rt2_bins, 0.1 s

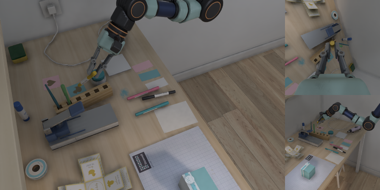R 560 -166 234, 70 -10 -71, 50 -63 59, 13. Base. Camera 879 314 816, -47 -40 -79, -65 76 0

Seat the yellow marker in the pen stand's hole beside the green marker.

0 129 119 127 153 127 109 255 128 128 128
